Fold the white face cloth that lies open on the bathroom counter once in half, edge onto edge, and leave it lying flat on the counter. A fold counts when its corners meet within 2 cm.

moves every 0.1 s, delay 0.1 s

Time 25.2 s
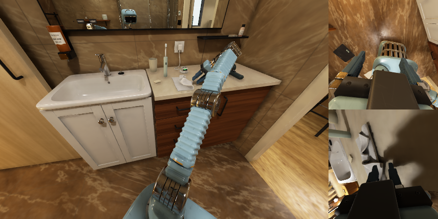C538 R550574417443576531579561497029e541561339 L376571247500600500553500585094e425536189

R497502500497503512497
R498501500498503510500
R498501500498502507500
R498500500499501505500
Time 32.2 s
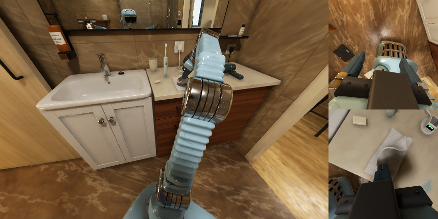C538 R530563407480585550561471574002e523535303 L376571247500600500553500585094e425536189

R492503491509488487500
R491505492509488487500
R492506492510489487500
R493506492510489487500
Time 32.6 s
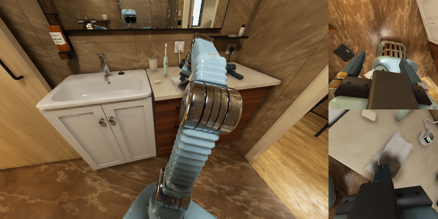C538 R527565404486581557542453577002e521533293 L376571247500600500553500585094e425536189

R495506492509489487500
R496506493508490488500
R497505494507491490500
R498504495506493492500
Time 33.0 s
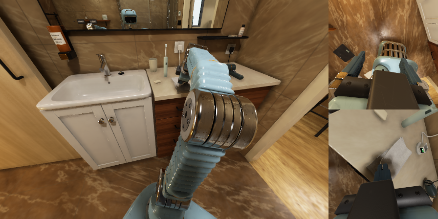C538 R524568402491575565521438575002e521532284 L376571247500600500553500585094e425536189

R499504496505494493500
R498503497504495494500
R499501498503496496500
R500500498502498498500
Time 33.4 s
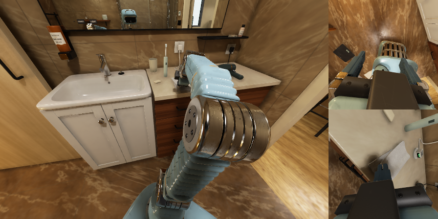C538 R523571400493572569508431572002e521532280 L376571247500600500553500585094e425536189

R501499499501499499500
R501499499501499499500
hold
hold
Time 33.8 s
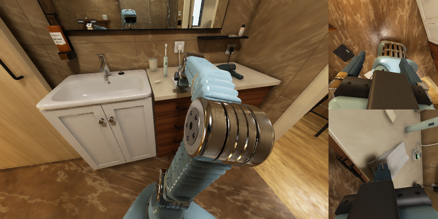C538 R523571400493570571505430571002e522532279 L376571247500600500553500585094e425536189

hold
R500499499
R500500499501499499500
R499503498502498498500
R499505497502496497500
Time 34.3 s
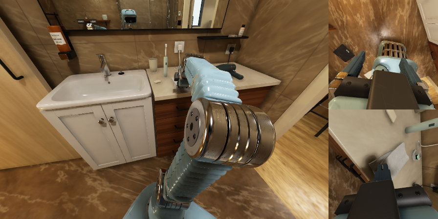C538 R523572400493570571504429570002e522532279 L376571247500600500553500585094e425536189

R498505497502496497500e500500496
R498506497502496497500
R498506497503496497500
R499506497503496497500
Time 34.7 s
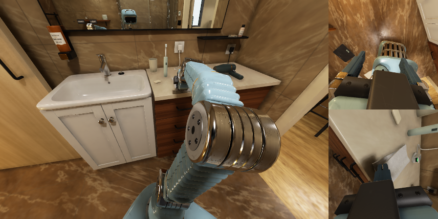C538 R522575399492568572497427568002e522533277 L376571247500600500553500585094e425536189

R499504497502497498500
R499502498501498499500
hold
R501499499500499499500
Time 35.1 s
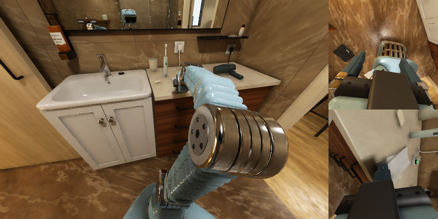C538 R521577399491567574493426567002e523533276 L376571247500600500553500585094e425536189

hold
hold
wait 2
R501498499500500501514
R501498499500500501507
